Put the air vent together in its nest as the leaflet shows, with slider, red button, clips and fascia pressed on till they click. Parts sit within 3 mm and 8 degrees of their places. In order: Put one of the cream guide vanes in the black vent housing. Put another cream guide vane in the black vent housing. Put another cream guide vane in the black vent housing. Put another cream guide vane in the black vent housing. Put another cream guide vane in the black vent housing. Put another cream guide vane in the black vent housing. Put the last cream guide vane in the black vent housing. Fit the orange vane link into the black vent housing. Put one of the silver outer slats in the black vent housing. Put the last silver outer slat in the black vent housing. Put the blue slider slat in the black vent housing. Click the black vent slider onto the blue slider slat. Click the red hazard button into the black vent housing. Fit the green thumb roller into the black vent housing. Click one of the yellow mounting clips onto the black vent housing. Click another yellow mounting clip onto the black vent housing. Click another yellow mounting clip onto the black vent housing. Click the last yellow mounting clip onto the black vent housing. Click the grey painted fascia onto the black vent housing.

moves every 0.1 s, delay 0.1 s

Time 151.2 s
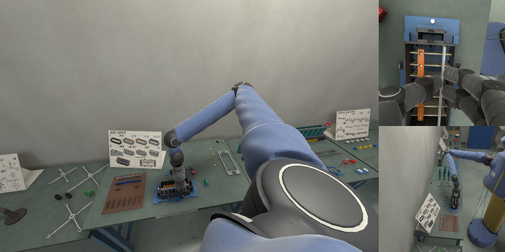C537 R486689355504600495517494402000t500490676i515510678m485510678e568560407

R499503498
R498504498501500499500
R499503499
R499502499
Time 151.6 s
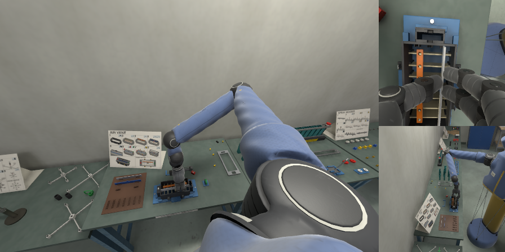C537 R486691354505600495516495402000t500490676i515510678m485510678e565561407

hold
R499500498
hold
R499500498500500501500
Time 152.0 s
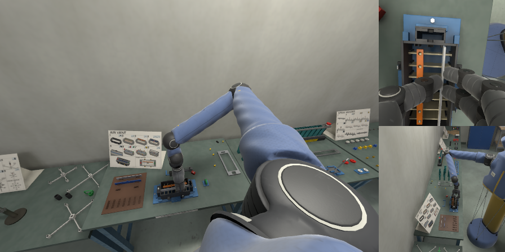C537 R486692354505600496516495402000t500490676i515510678m485510678e565561407

R500500499500500502500
R501501499500500502500
R501501499500500502500
hold
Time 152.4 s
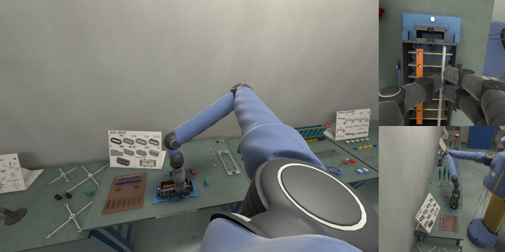C537 R486693354503600495517495402000t500490676i515510678m485510678e568562406

R500499498500500501500
hold
hold
hold
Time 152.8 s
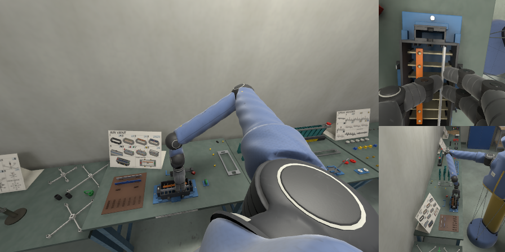C537 R486693354502600495517495402000t500490676i515510678m485510678e569562406

R500501498
R500503498
R500504498499500501500
R500503499
R500503499500500500500
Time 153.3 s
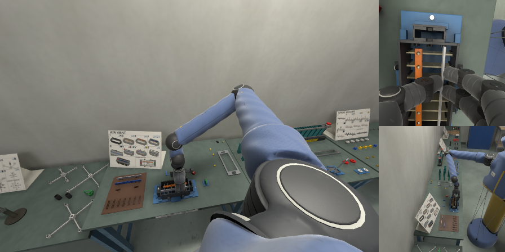C537 R486695354501600494517494402000t500490676i515510678m485510678e570563406

R500503498
hold
hold
hold
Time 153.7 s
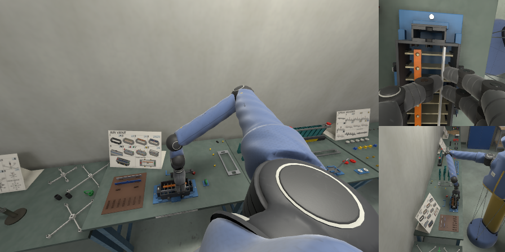C537 R486696354502600495517494402000t500490676i515510677m485510678e569564406

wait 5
Rt500508496i500493497m500492497
Rt500501500i500499500m500499500
Rt500499500i500501500m500501500
Rt500498500i500503500m500503500
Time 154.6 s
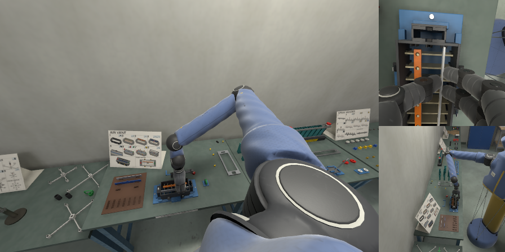C537 R486696354502600495517494402000t500488677i515510678m485510678e569564406

Rt500497500i500504500m500504500
Rt500495499i500506500m500506500
Rt500495500i500507501m500507501
Rt500497500i500508501m500508501
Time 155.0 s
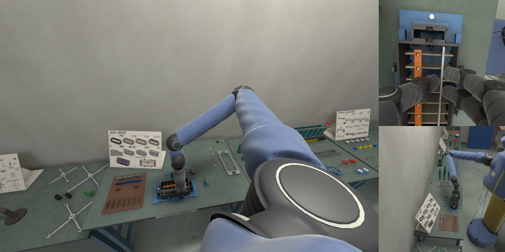C537 R486696354502600495517494402007t500483676i515513677m485512677e569564406

R500499498i500508502m500508502
Ri500508502m500508502
Ri500507502
Rm500506502
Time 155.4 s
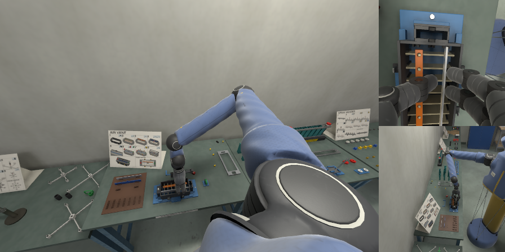C537 R486696354502600495517494402012t500482676i515517677m485517677e569564406

R500498498
R500497498i500505502
R498493498
R494484499
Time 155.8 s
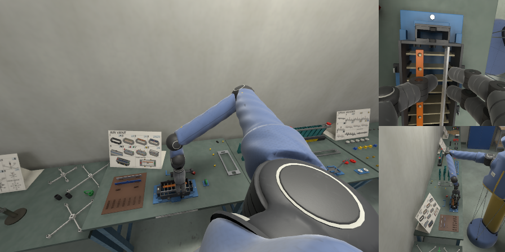C537 R486695354502600495517494402015t500482676i515520678m485519678e570563406

R483480503i500502501m500502501
R466484510501500500500i500496499m500497499
R451491515i500495499m500496499e459493507
R444496517501500500500m500496499e452495506
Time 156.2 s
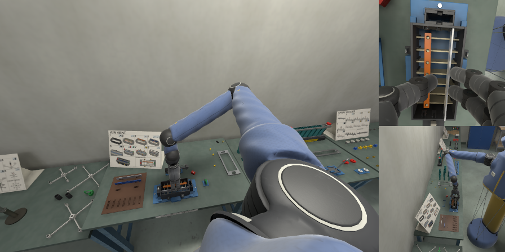C537 R473689359501600495517495402015t500482676i515519679m485519678e558560408

R443500518e453499504
R445502517502500501500e456502502
R444503517i500499500e454504500
R445504516e456503499
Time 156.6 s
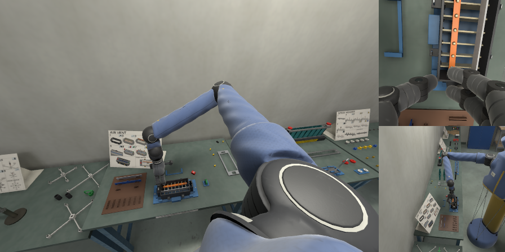C537 R449690366501600496517496402013t500482676i515517678m485517678e538559409

R445504517502500501500
R443503517
R443505517
R444506517502500501500
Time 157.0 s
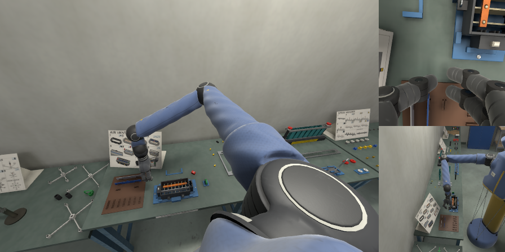C537 R425692374501600497517497402012t500482676i515517678m485517678e518561407

R446508517e455507490
R447511517e454508488
R453513515502500501500e461509488
R466514510
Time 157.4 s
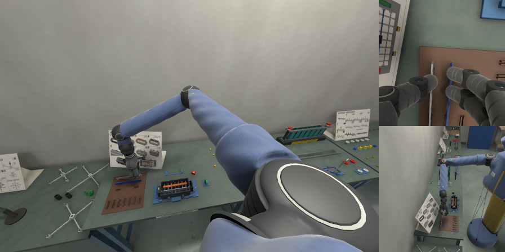C537 R404697381501600498517498401012t500482676i515517678m485517678e499564402

R480511505
R492506502
hold
hold
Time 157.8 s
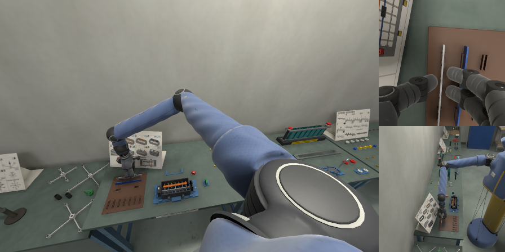C537 R398701383501600499517499401012t500482676i515517678m485517678e494566400

R501498499501500501500
hold
hold
R499508499
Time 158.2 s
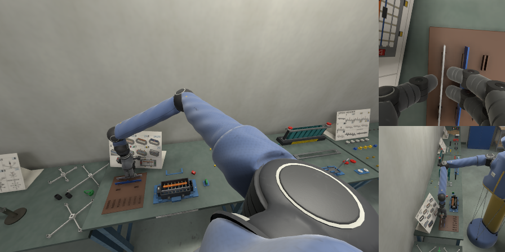C537 R398701383500600500517500401012t500482676i515517678m485517678e494566400

R500516499500501500500
R501518498
R501513498
R500506498
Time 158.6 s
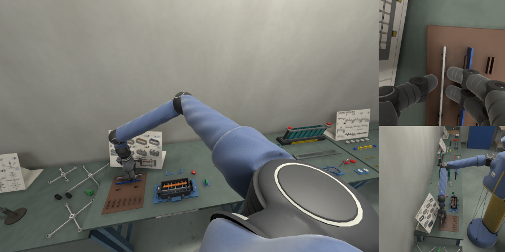C537 R399708383500600500516500401012t500482676i515517678m485517678e494571399

R499501499
hold
hold
Rt500504500i500495500m500496500
Rt500505500m500495500
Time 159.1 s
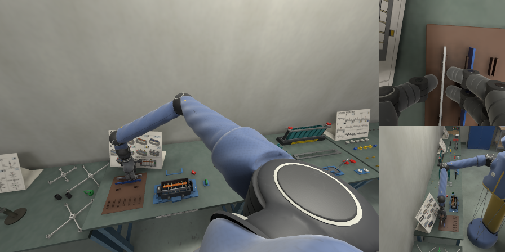C537 R398708383500600500516500401011t500483676i515516678m485516678e493571399

Ri500494500m500495500
Rt500505500i500494500m500495500
Rt500505500i500494500m500495500
Rt500499500i500499499m500495500
